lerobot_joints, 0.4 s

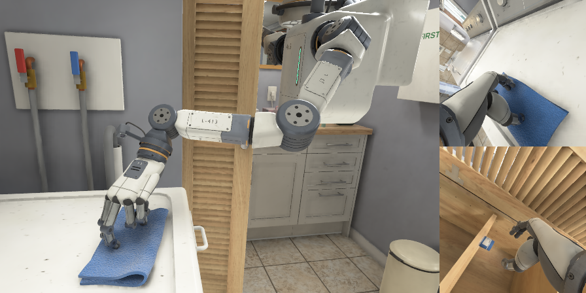R joints -19 121 -48 114 72 69 -75, 398 -345 1170, 99 -3 -12, 3 100 -1, 59, tips 15 10 124, 24 84 126, 6 83 125, -10 40 66, -22 39 59. L joints 39 29 -37 71 6 -82 76, 545 308 959, 0 2 -100, -59 -81 -1, 66, tips 15 -6 124, 24 -87 125, 6 -87 125, -10 -40 66, -22 -39 59. Torso joints 739. Camera 471 789 1256, -19 -95 -26, -98 19 4
{"right_j1.pos": -19.1, "right_j2.pos": 120.6, "right_j3.pos": -47.8, "right_j4.pos": 113.7, "right_j5.pos": 72.0, "right_j6.pos": 69.0, "right_j7.pos": -74.6, "right_grip.pos": 61, "right_thumb_x.pos": 15.1, "right_thumb_y.pos": 9.7, "right_thumb_z.pos": 124.1, "right_index_x.pos": 24.1, "right_index_y.pos": 83.5, "right_index_z.pos": 125.5, "right_middle_x.pos": 6.4, "right_middle_y.pos": 83.4, "right_middle_z.pos": 124.9, "right_ring_x.pos": -9.6, "right_ring_y.pos": 40.4, "right_ring_z.pos": 65.7, "right_little_x.pos": -21.6, "right_little_y.pos": 38.8, "right_little_z.pos": 59.4, "left_j1.pos": 38.6, "left_j2.pos": 29.1, "left_j3.pos": -37.5, "left_j4.pos": 70.9, "left_j5.pos": 6.5, "left_j6.pos": -82.1, "left_j7.pos": 76.0, "left_grip.pos": 69, "left_thumb_x.pos": 14.9, "left_thumb_y.pos": -6.4, "left_thumb_z.pos": 124.1, "left_index_x.pos": 23.9, "left_index_y.pos": -87.4, "left_index_z.pos": 125.4, "left_middle_x.pos": 6.2, "left_middle_y.pos": -87.3, "left_middle_z.pos": 125.2, "left_ring_x.pos": -9.5, "left_ring_y.pos": -40.0, "left_ring_z.pos": 66.1, "left_little_x.pos": -21.7, "left_little_y.pos": -39.5, "left_little_z.pos": 59.3, "t1.pos": 739.3}

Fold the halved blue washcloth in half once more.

{"right_j1.pos": -19.1, "right_j2.pos": 120.6, "right_j3.pos": -47.7, "right_j4.pos": 113.8, "right_j5.pos": 72.0, "right_j6.pos": 69.0, "right_j7.pos": -74.6, "right_grip.pos": 62, "right_thumb_x.pos": 15.2, "right_thumb_y.pos": 9.0, "right_thumb_z.pos": 124.5, "right_index_x.pos": 24.1, "right_index_y.pos": 83.5, "right_index_z.pos": 125.5, "right_middle_x.pos": 6.4, "right_middle_y.pos": 83.5, "right_middle_z.pos": 124.9, "right_ring_x.pos": -9.7, "right_ring_y.pos": 40.4, "right_ring_z.pos": 65.5, "right_little_x.pos": -21.3, "right_little_y.pos": 38.8, "right_little_z.pos": 58.9, "left_j1.pos": 35.7, "left_j2.pos": 33.8, "left_j3.pos": -37.5, "left_j4.pos": 76.1, "left_j5.pos": 11.3, "left_j6.pos": -75.3, "left_j7.pos": 66.8, "left_grip.pos": 69, "left_thumb_x.pos": 14.9, "left_thumb_y.pos": -6.4, "left_thumb_z.pos": 125.1, "left_index_x.pos": 23.7, "left_index_y.pos": -88.1, "left_index_z.pos": 125.2, "left_middle_x.pos": 6.8, "left_middle_y.pos": -87.5, "left_middle_z.pos": 124.7, "left_ring_x.pos": -9.6, "left_ring_y.pos": -40.5, "left_ring_z.pos": 65.7, "left_little_x.pos": -21.4, "left_little_y.pos": -39.5, "left_little_z.pos": 58.8, "t1.pos": 739.2}
